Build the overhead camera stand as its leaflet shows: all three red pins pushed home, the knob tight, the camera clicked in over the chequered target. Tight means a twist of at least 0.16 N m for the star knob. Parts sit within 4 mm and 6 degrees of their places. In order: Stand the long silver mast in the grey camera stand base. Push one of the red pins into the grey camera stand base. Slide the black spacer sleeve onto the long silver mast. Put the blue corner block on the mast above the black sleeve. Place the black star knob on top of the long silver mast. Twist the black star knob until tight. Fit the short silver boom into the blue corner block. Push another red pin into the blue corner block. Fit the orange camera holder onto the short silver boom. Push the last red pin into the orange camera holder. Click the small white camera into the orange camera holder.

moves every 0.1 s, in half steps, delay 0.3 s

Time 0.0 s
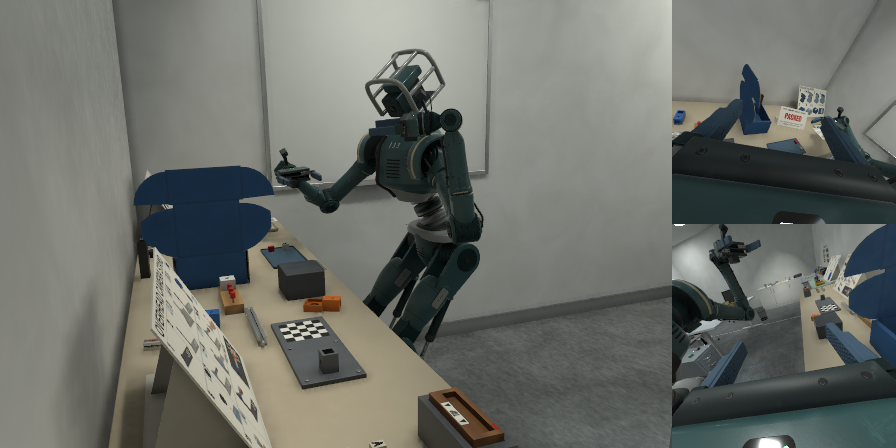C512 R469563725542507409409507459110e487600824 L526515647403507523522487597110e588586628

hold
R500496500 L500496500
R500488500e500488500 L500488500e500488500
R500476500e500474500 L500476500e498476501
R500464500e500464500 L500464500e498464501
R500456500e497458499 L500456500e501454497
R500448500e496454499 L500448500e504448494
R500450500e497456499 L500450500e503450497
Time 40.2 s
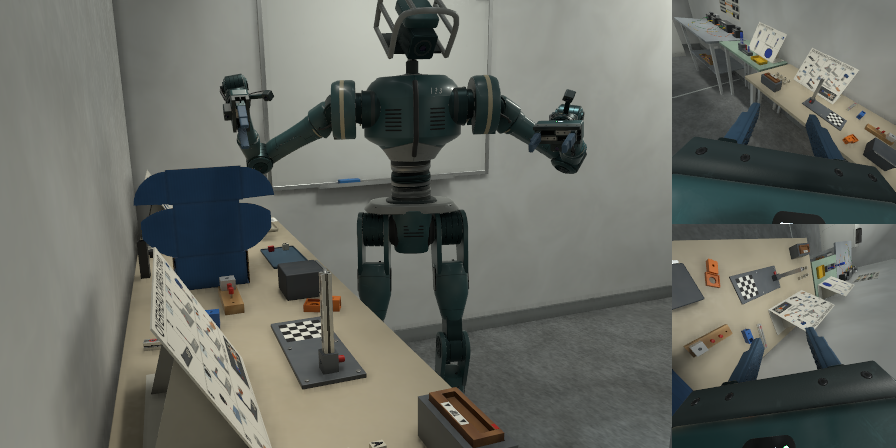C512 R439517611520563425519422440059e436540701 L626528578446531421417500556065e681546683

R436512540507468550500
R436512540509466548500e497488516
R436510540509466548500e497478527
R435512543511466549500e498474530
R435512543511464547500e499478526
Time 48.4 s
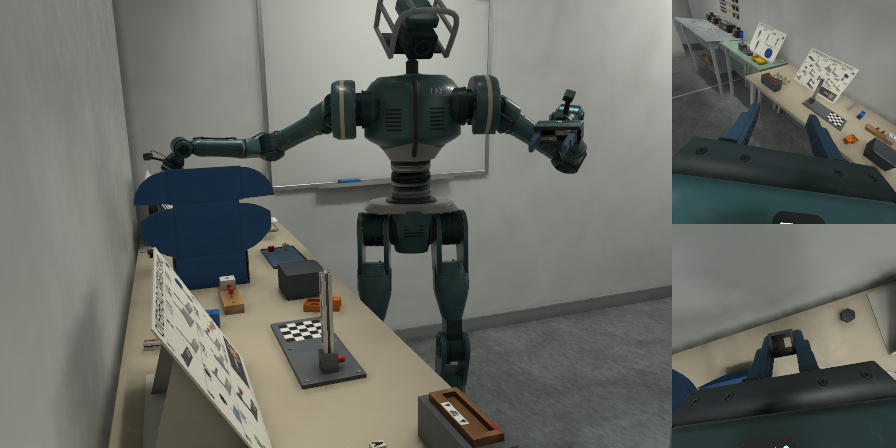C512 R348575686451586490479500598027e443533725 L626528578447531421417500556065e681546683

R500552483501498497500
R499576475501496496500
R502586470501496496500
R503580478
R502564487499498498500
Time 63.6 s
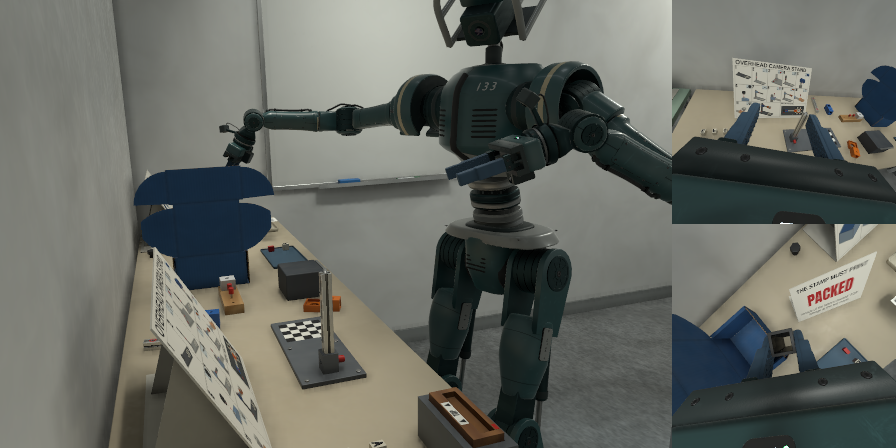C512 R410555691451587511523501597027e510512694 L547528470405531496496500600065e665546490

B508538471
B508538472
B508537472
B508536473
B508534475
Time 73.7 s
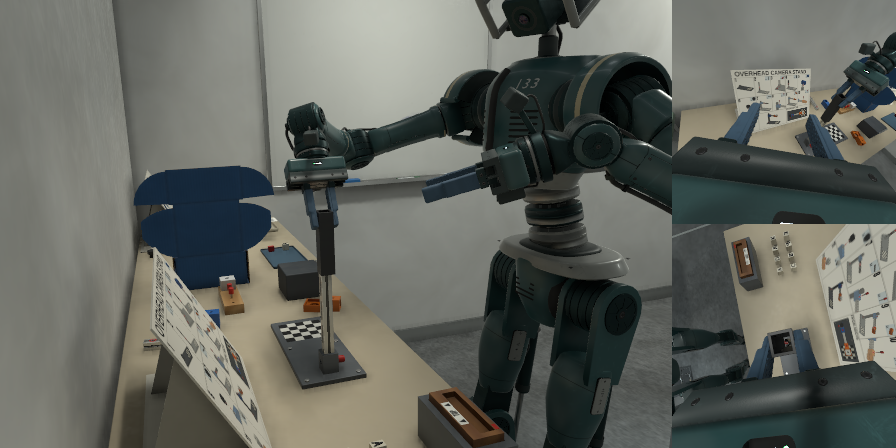C512 R494553498515587453404501471027e511526591 L532528439407531521522500597065e650546426

hold
R499506498
R497512499
R498516501
R500516500
R500514500
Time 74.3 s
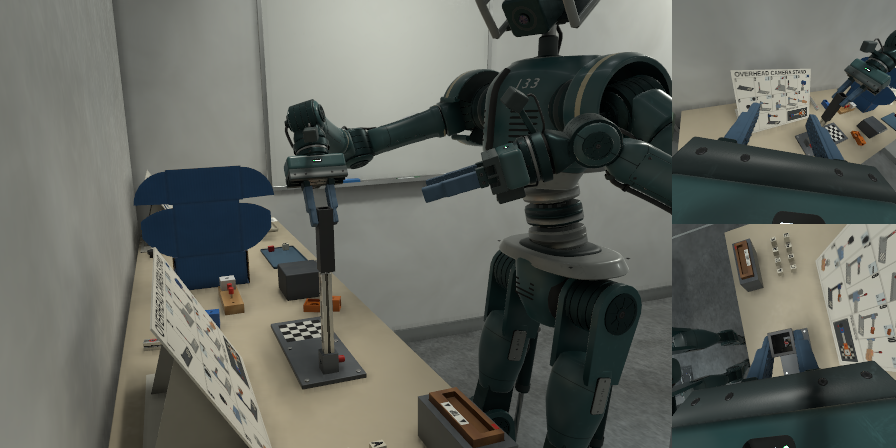C512 R494552498515587453404501471027e511525591 L532528439407531521522500597065e650546426

hold
hold
R500508500
R500500500
R500494500
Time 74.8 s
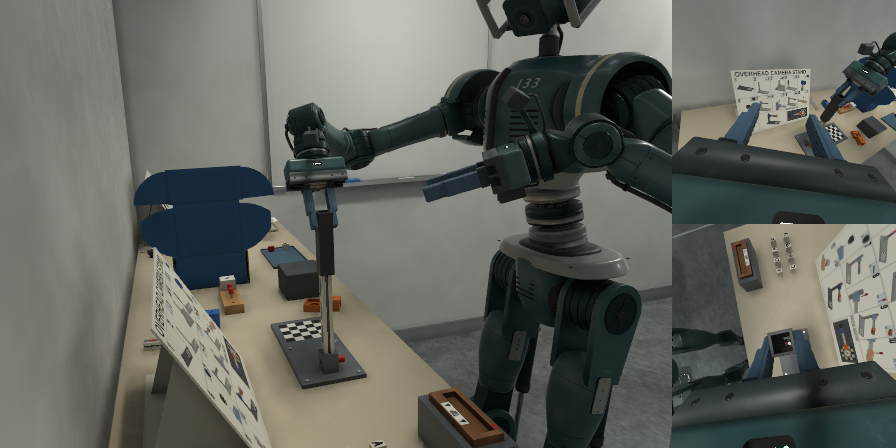C512 R493554498515587452404501471027e511526591 L532528439407531521522500597065e650546426

R500490500
R500490500
hold
hold
hold
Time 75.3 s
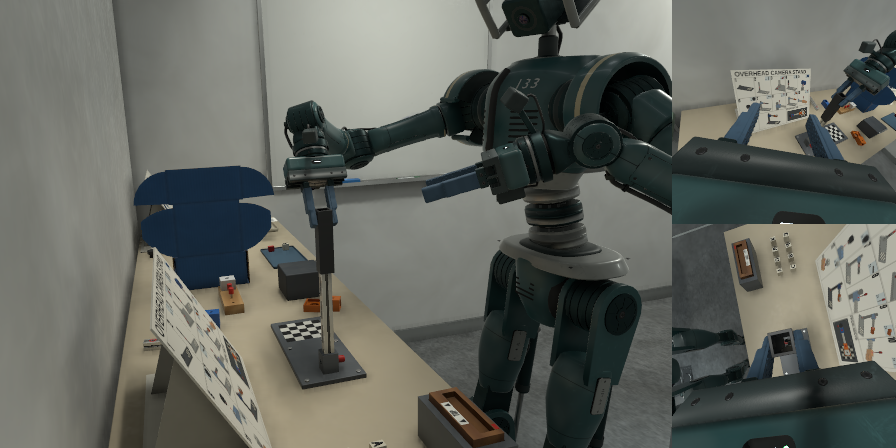C512 R493552498515587453404501471027e511526590 L532528439407531521522500597065e650546426

R503506501
R505512502
R503516503
R501516502
R501514502
hold
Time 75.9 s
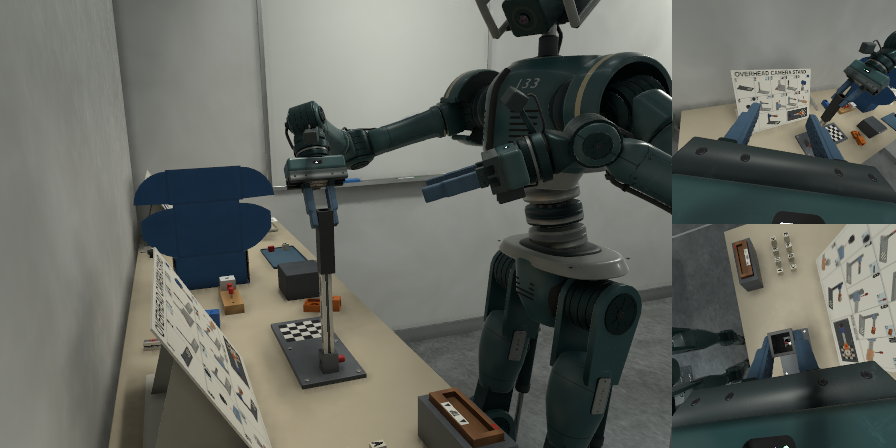C512 R494553498515587453404501471027e511526591 L532528439407531521522500597065e650546426

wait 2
R500508500
R500500500
R500494500
R500490500
R500490500e496486499
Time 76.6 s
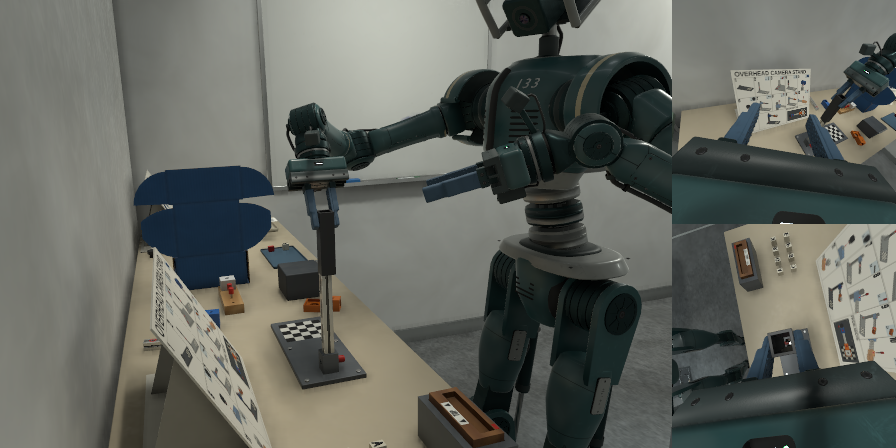C512 R494554498515587452404501471027e511527591 L532528439407531521522500597065e650546426

hold
hold
hold
R498506501
R496512501
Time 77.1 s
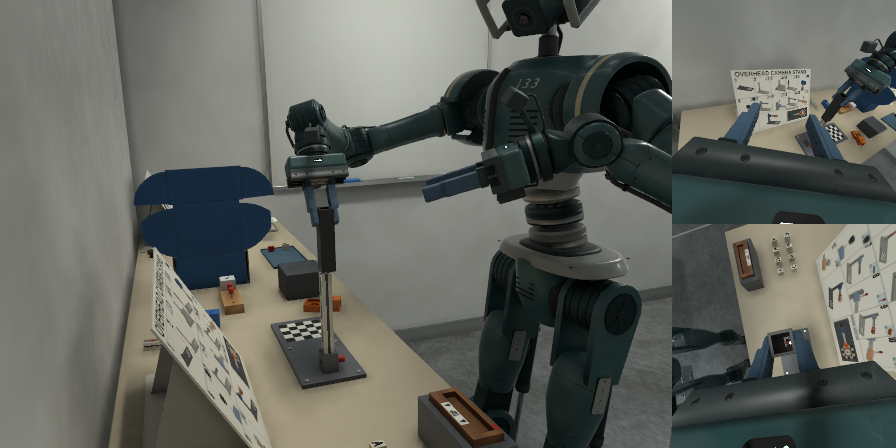C512 R494552498515587453404501471027e511525591 L532528439407531521522500597065e650546426

R498516501
R498516501
R501514502
hold
hold
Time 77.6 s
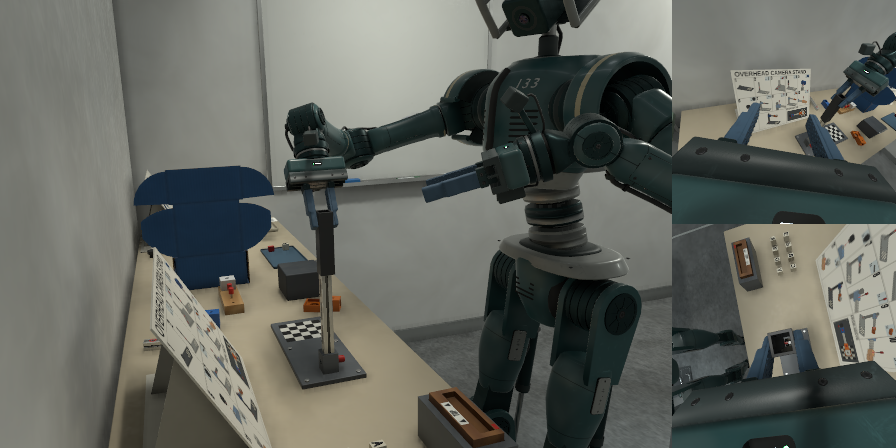C512 R494554498515587452404501471027e511526591 L532528439407531521522500597065e650546426

hold
R500508500
R500500500
R500494500
R500490500
R500490500
hold
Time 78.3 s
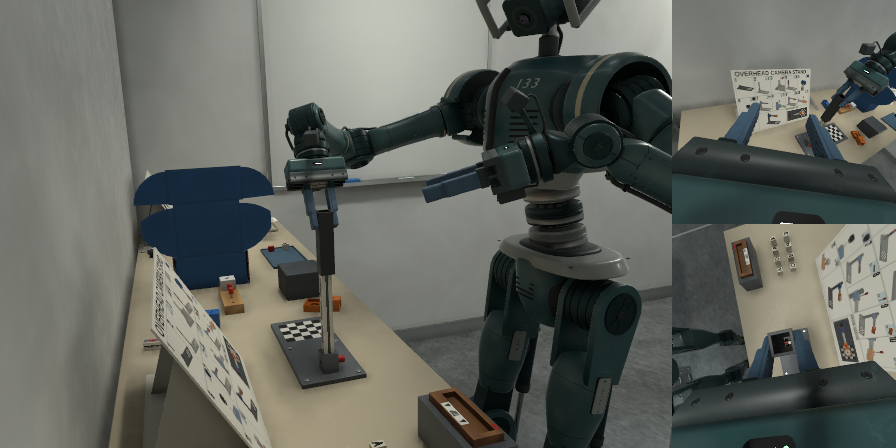C512 R494554498515587453404501471027e511526591 L532528439407531521522500597065e650546426

hold
hold
R501506497
R502512495
R501516497
R500516500
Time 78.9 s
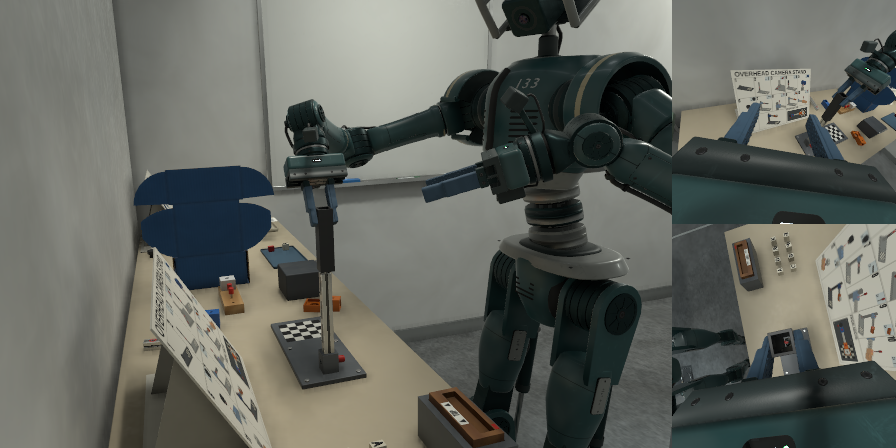C512 R494552498515587453404501471027e511525591 L532528439407531521522500597065e650546426

hold
R500514500
hold
hold
R500508500
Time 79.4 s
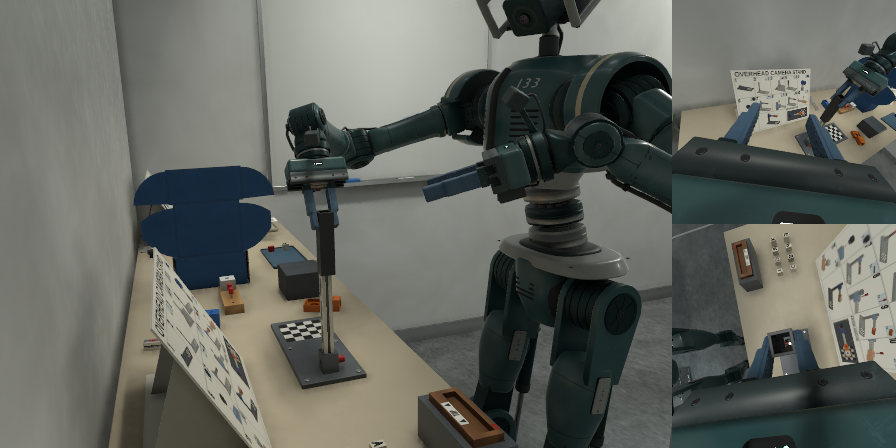C512 R494554498515587452404501471027e511526591 L532528439407531521522500597065e650546426

R500500500
R500496500
R500490500
hold
R500494500
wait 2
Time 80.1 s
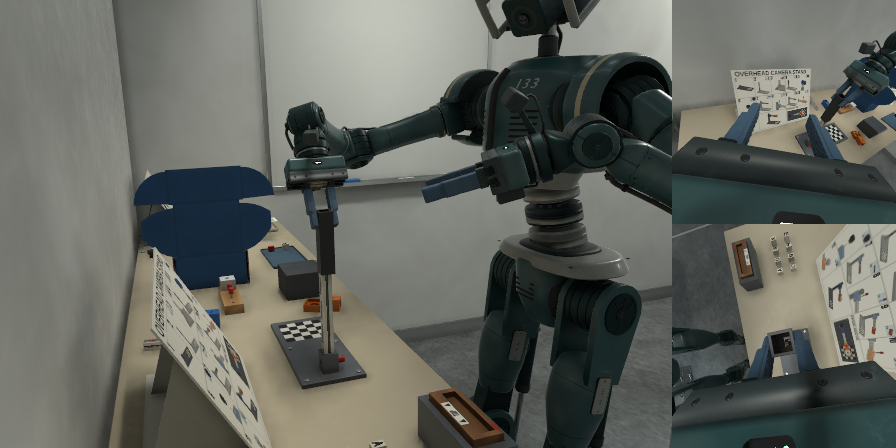C512 R494553498515587453404501471027e511525591 L532528439407531521522500597065e650546426

hold
R500506500501498502500
R501512502
R501516502
R501514502
R501514502
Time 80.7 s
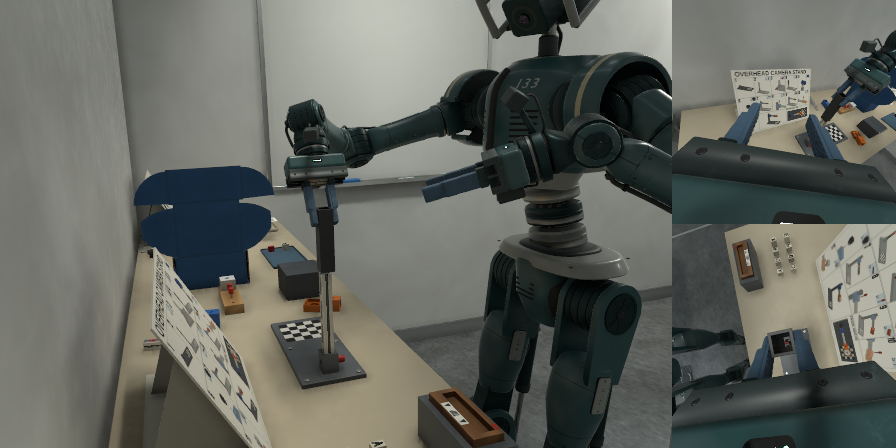C512 R494552498515587453404501471027e511525590 L532528439407531521522500597065e650546426

hold
hold
R500506500
R500500500
R500494500
R500488500
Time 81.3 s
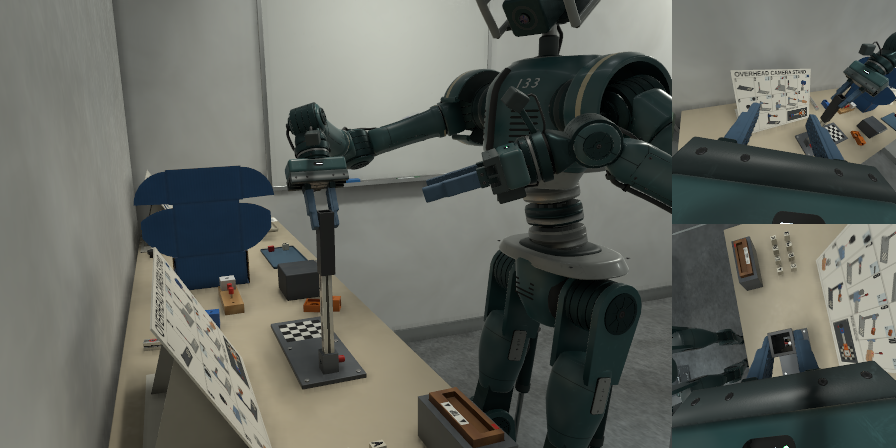C512 R494554498515587453405500470027e511526591 L532528439407531521522500597065e650546426

hold
hold
hold
R498504501
R496510501
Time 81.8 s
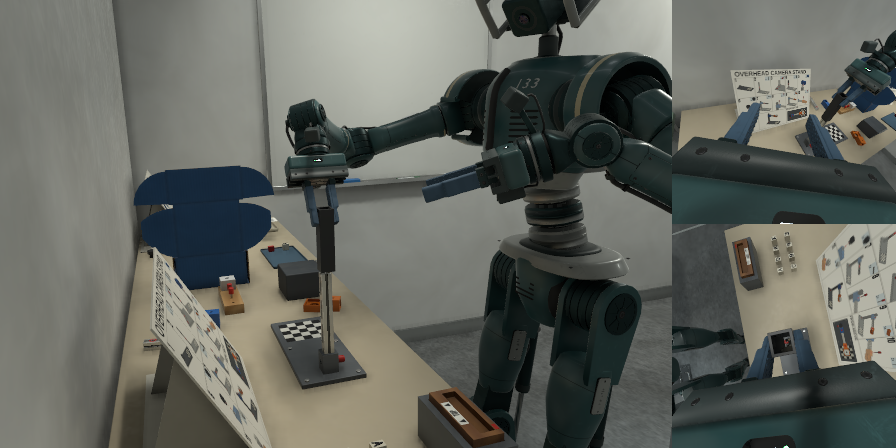C512 R494552498515587453404501470027e511525591 L532528439407531521522500597065e650546426

R496516501
R498516501
hold
R500514500
hold
hold
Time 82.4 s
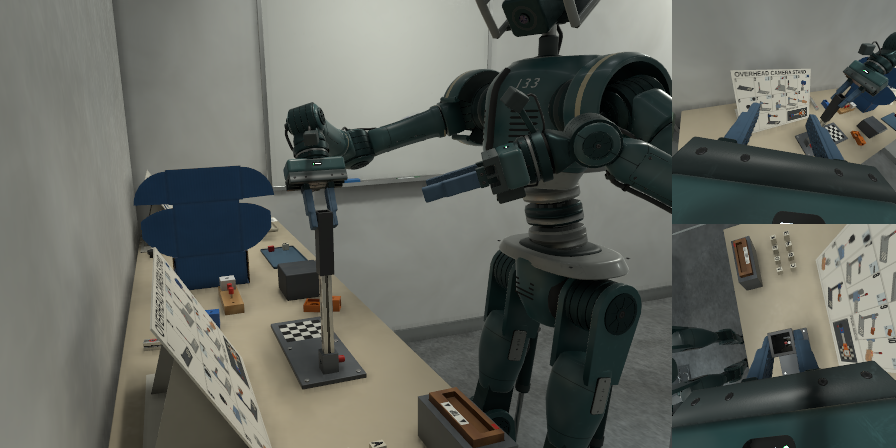C512 R493554498515587453405500470027e511526591 L532528439407531521522500597065e650546426

R500506500
R500500500
R500492500
R500488500
R500490500
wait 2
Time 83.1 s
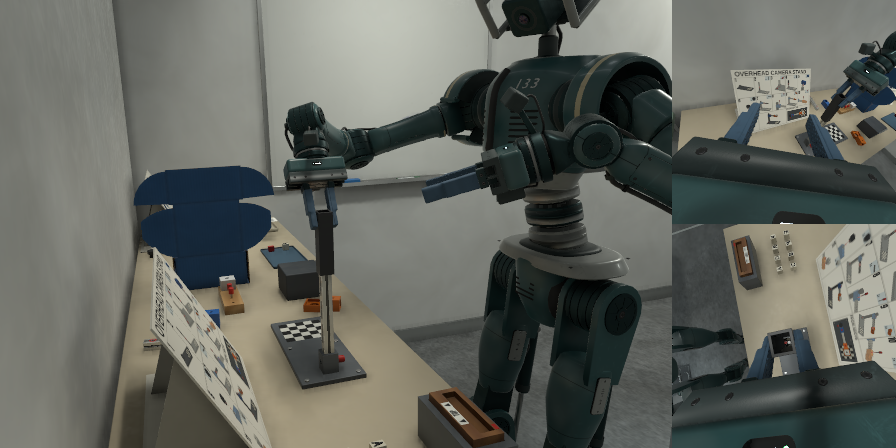C512 R493553498515587453404501470027e511526591 L532528439407531521522500597065e650546426

R504502499
R508506497
R508510497
R502512499
R500512500
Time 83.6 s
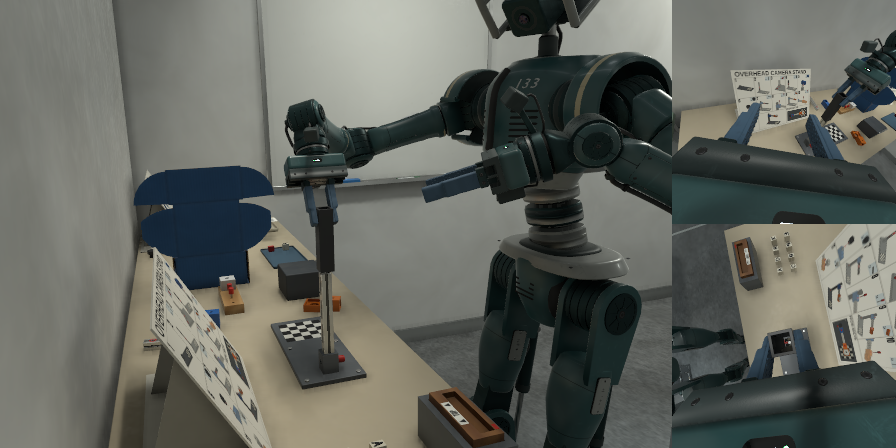C512 R494552498515587453404501470027e511525591 L532528439407531521522500597065e650546426

R500512500
R498514501
hold
hold
R500506500
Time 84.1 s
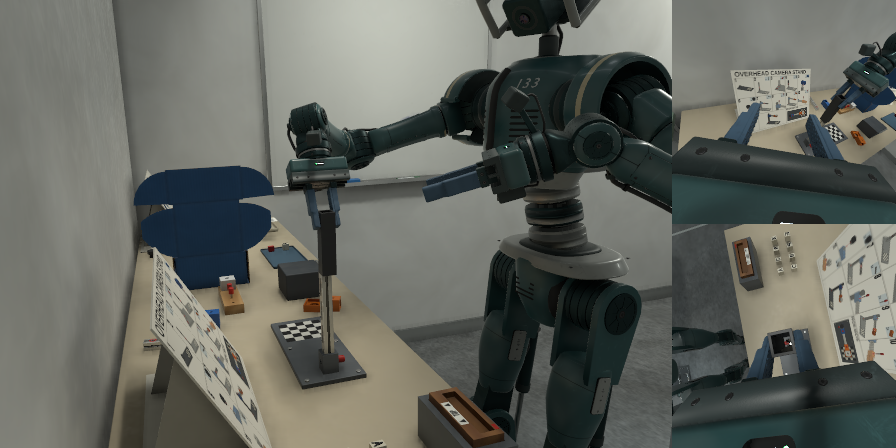C512 R495554498515587453404500470027e511526591 L532528439407531521522500597065e650546426

R500500500
R500494500
R500488500
hold
R500496500
hold
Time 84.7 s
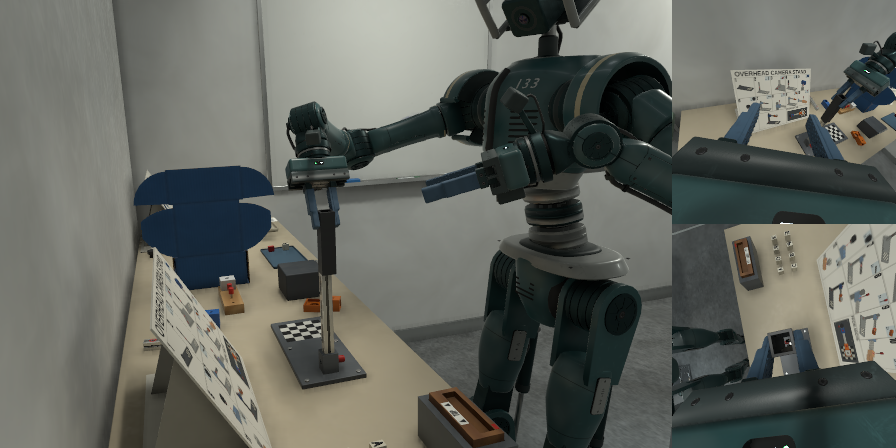C512 R494553498515587453404501470027e511526590 L532528439407531521522500597065e650546426

hold
R497502499
R495506498
R496510499
R498512501
R498512501
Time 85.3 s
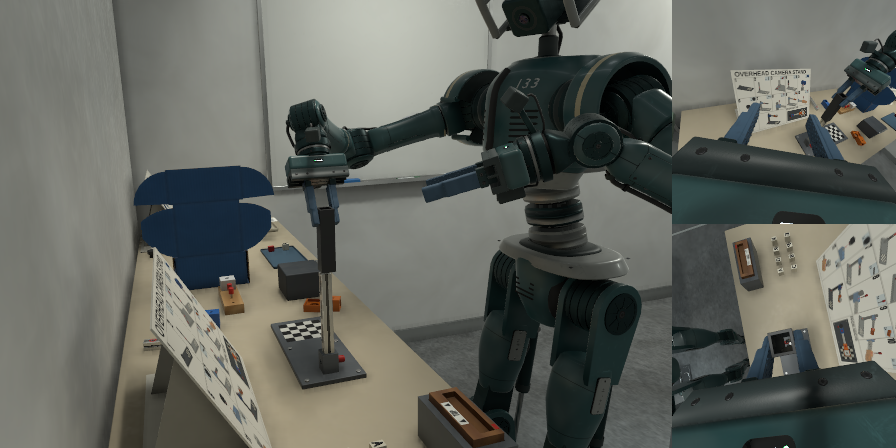C512 R494552498515587453404501470027e511525590 L532528439407531521522500597065e650546426

R500512500
R500514500
hold
hold
R500506500
R500500500
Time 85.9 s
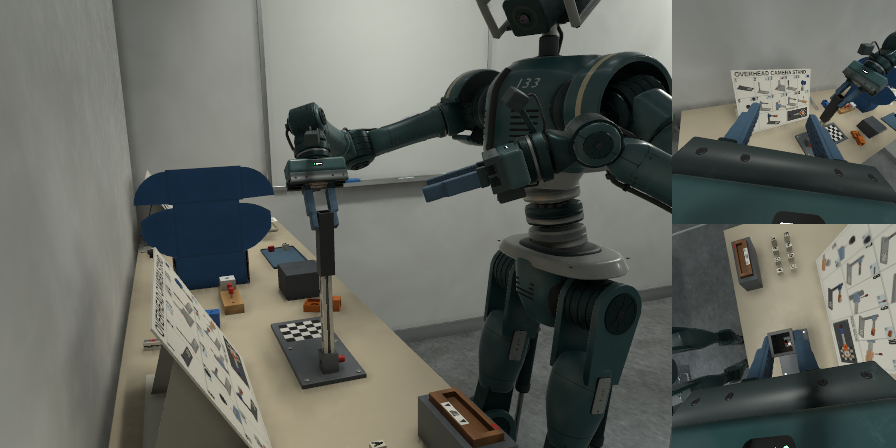C512 R494554497515587453405500470027e511526590 L532528439407531521522500597065e650546426

R500492500e496488501
R500488500
R500490500
hold
hold
hold
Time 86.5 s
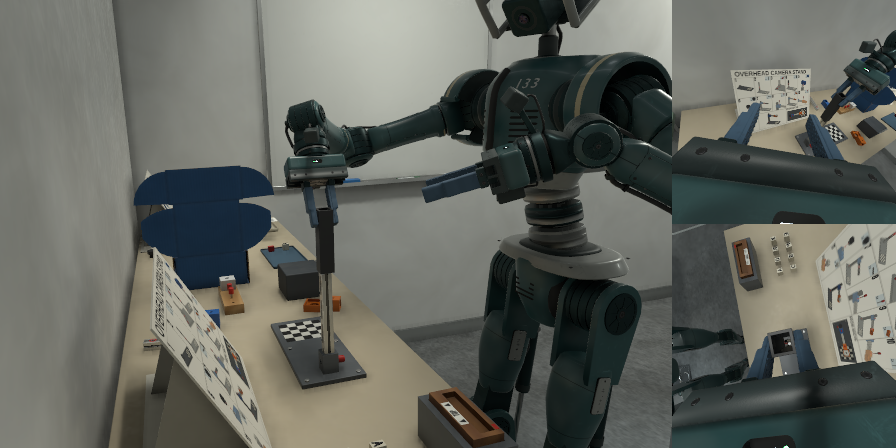C512 R494552497515587453404501470027e511525590 L532528439407531521522500597065e650546426

R501502504
R503506508
R503510508
R501510504
R500512500
R500512500
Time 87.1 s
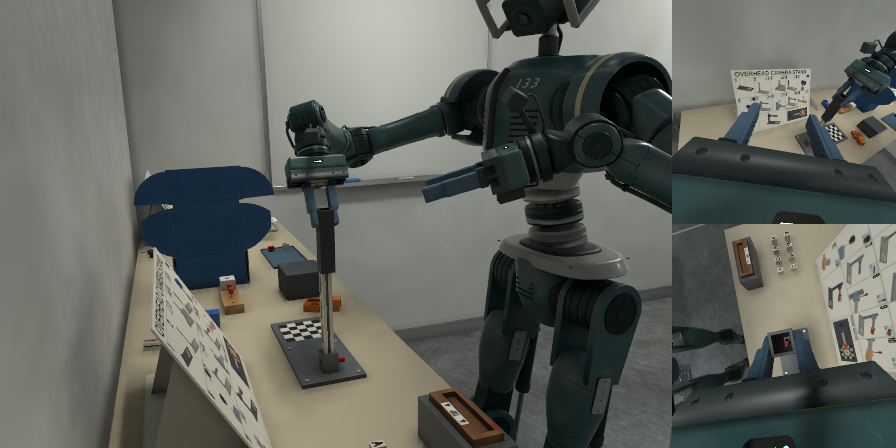C512 R494553498515587453404501470027e511525591 L532528439407531521522500597065e650546426

R500514500
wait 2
R500506500
R500500500
R500494500
R500488500
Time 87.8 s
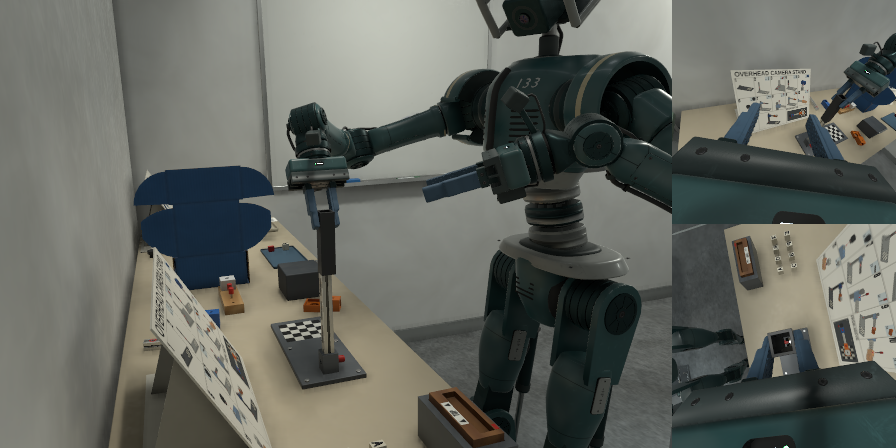C512 R494554498515587453404500470027e511526592 L532528439407531521522500597065e650546426

hold
hold
R500498500
hold
hold
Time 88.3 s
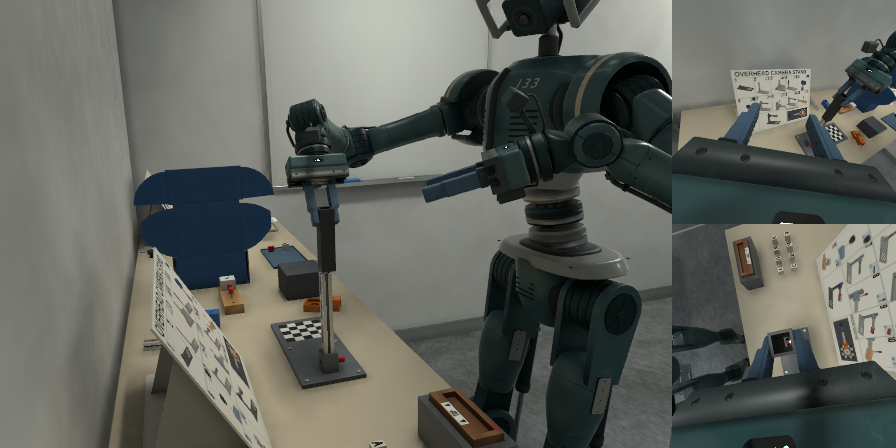C512 R494552498515587453404501470027e511525591 L532528439407531521522500597065e650546426

hold
R496504499
R494508500
R496512499
R498512501
R500512500
R500512500
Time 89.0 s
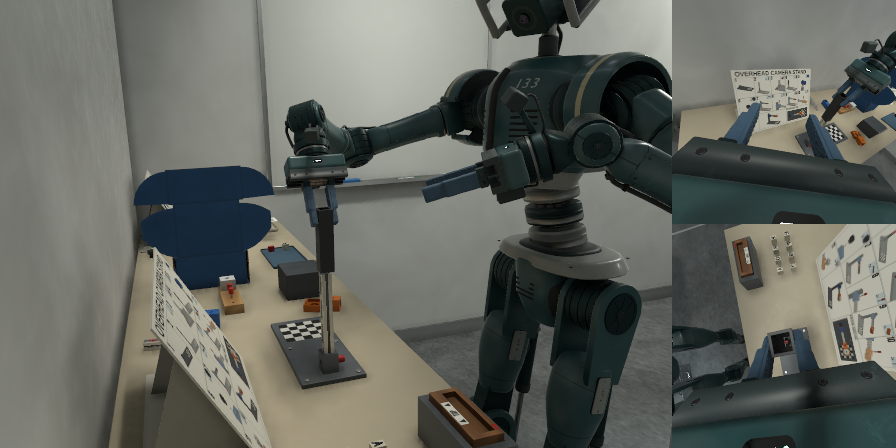C512 R494553498515587453404501470027e511525591 L532528439407531521522500597065e650546426

hold
hold
hold
R500514500
R500526500
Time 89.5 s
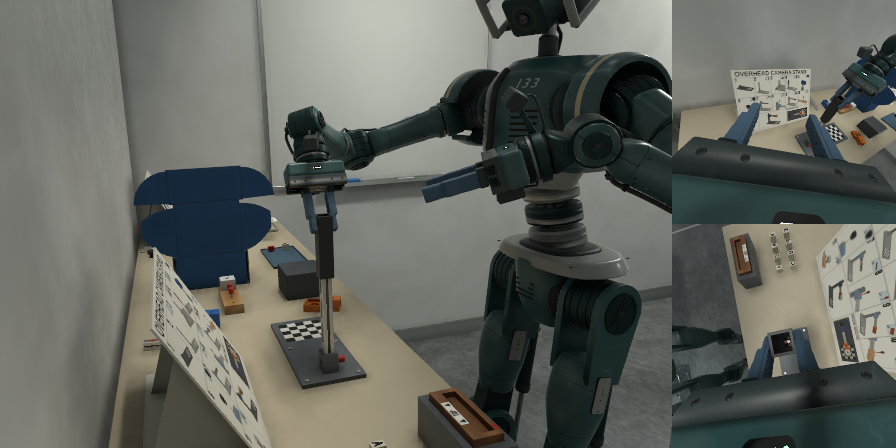C512 R493556498515587453404501470027e511526591 L532528439407531521522500597065e650546426

R500532500
R500528500
R501518502
hold
hold
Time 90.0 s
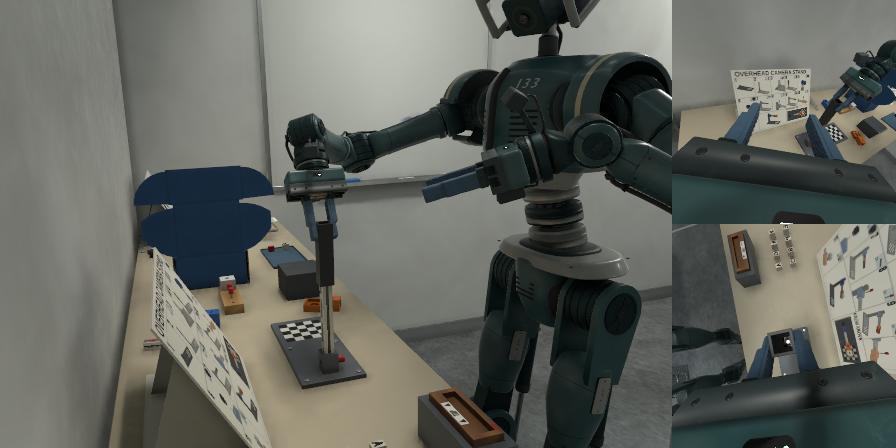C512 R493560498515587453404501470027e512529592 L532528439407531521522500597065e650546426

hold
R500522500
R500546500
R500560500
R500562500
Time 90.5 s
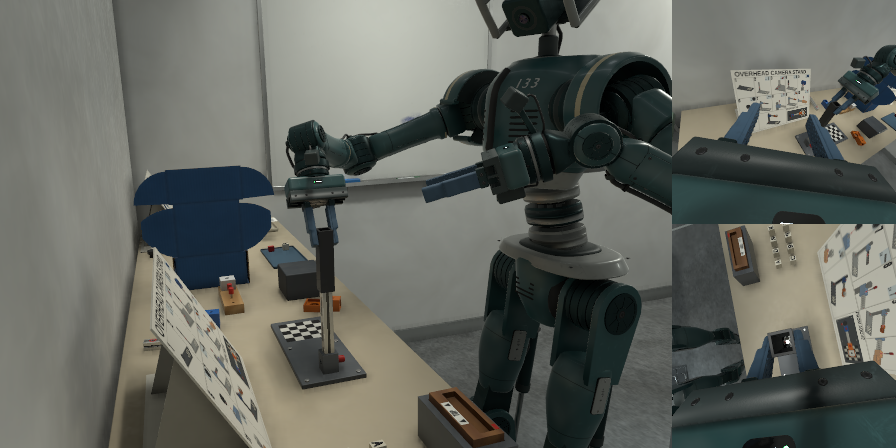C512 R493562499515587453404501470027e512530592 L532528439407531521522500597065e650546426

R502566499
R502566499e511522500
R502562499
R500558500
R500548500
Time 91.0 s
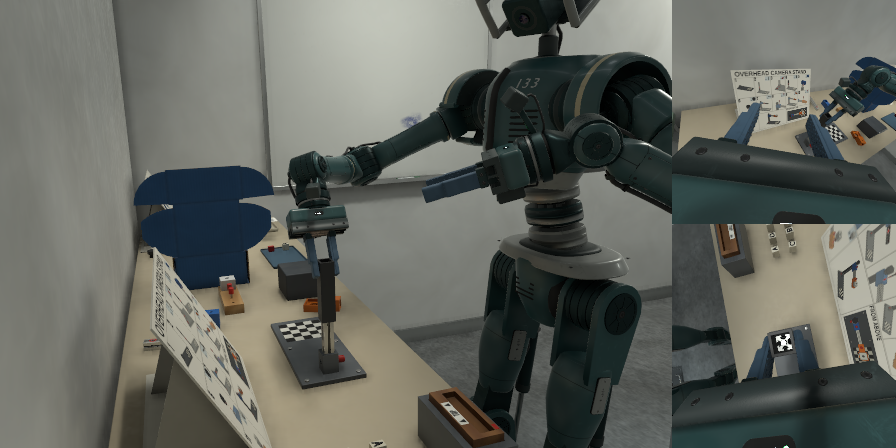C512 R493579499515587453404501470027e515537592 L532528439407531521522500597065e650546426

R500534500
R502524499
R502520499
hold
hold
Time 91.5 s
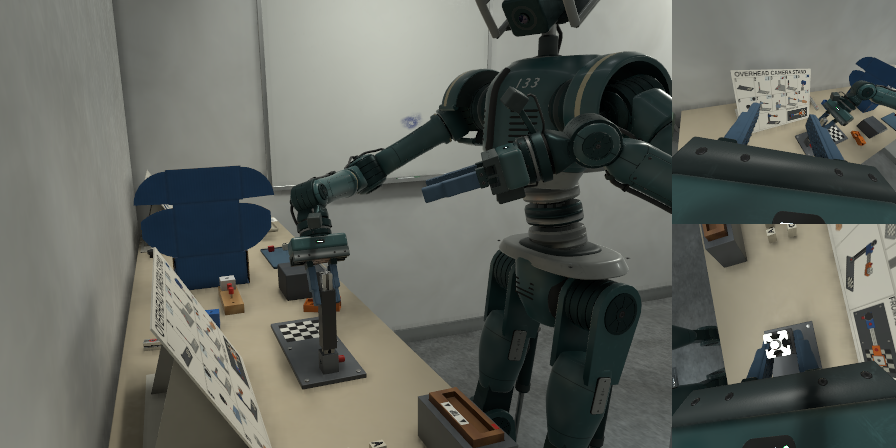C512 R493592499515587453404501470027e518542591 L532528439407531521522500597065e650546426

R499502498
hold
hold
R502502499500500500518
hold
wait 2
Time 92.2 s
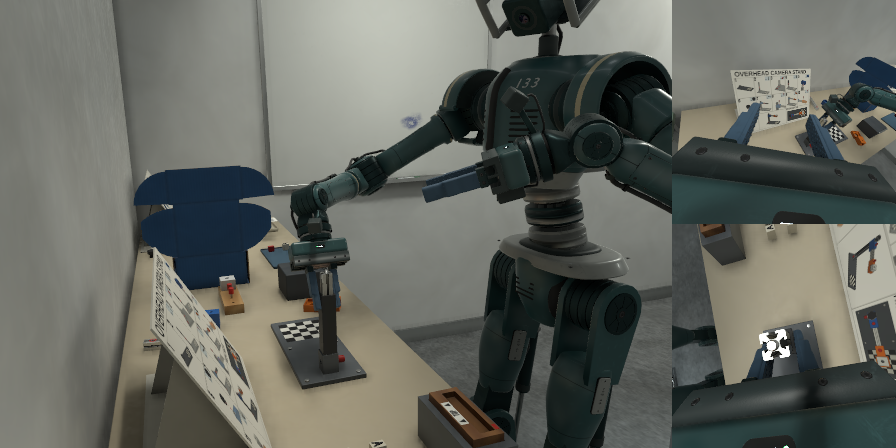C512 R493594499515587453404501470027e518543591 L532528439407531521522500597065e650546426

R496496501
R493478511
R488458521
R474448522
R458454513
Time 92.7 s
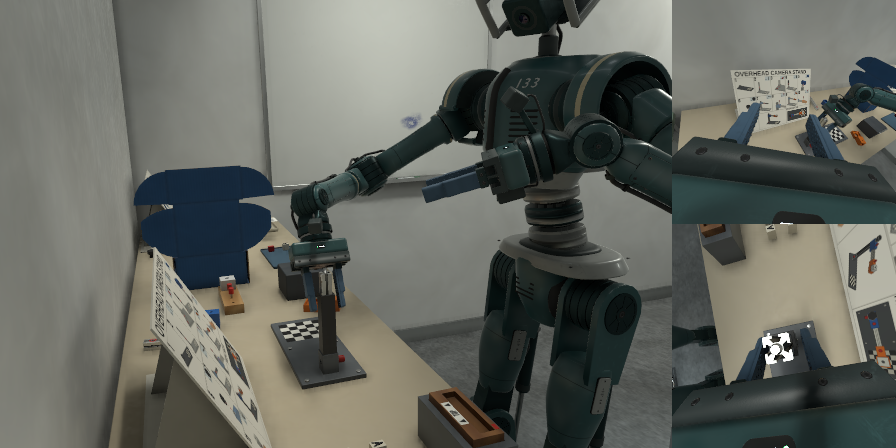C512 R494594499515587453404501470045e518543591 L532528439407531521522500597065e650546426

R434472494
R419490476
R408492474
R399490473
R490510497500502500500 B500500500
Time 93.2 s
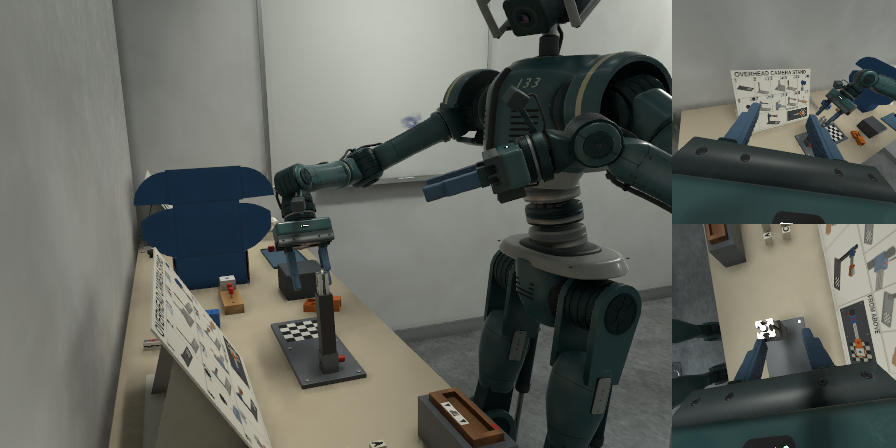C512 R487584502519587455406504467052e516538591 L533527439407531521522501597065e650546426

R498508501500504500489
R487508498499508503500
hold
hold
R483504495
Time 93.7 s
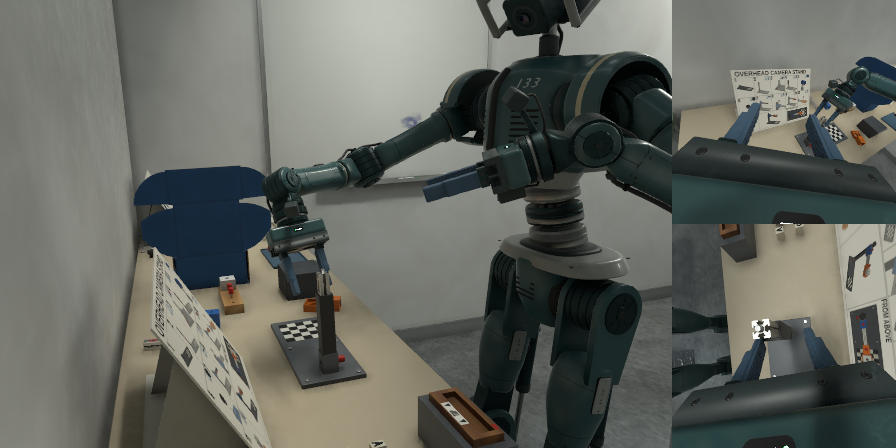C512 R487585501528587459409511461057e516536584 L532528439407531521522500597065e650546426

R486504497
R489502498
R491502499
hold
R494502500
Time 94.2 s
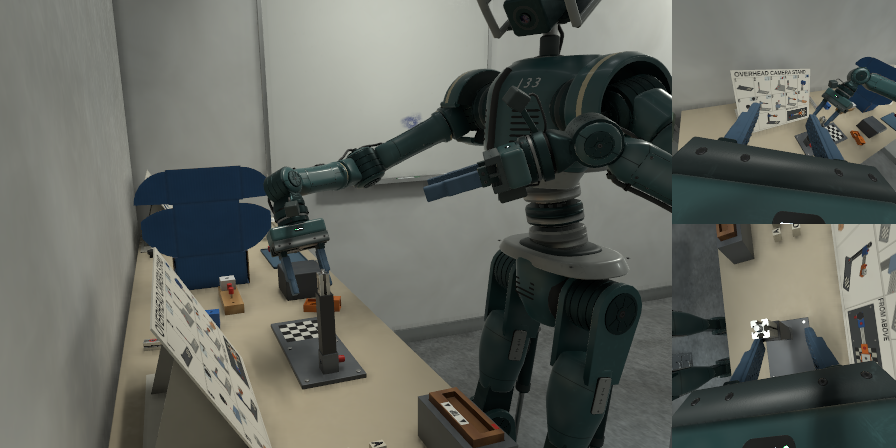C512 R487585501526587458408510463057e516537584 L532527439407531521522501597065e650546426

hold
R496502499
R496502501
R498502501
R498502501501502502504
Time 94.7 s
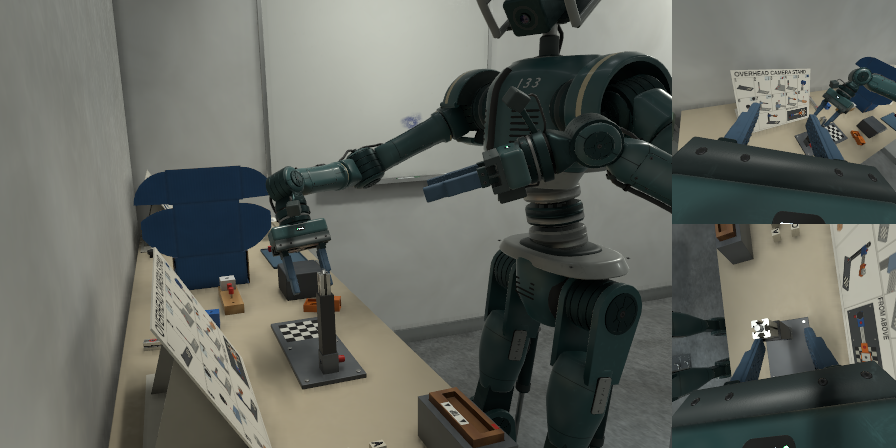C512 R487585501525587457407509464056e516537586 L532528439407531521522500597065e650546426

R494492513
R492480531
R492464537500500500497e490482538
R493448534
R497430520
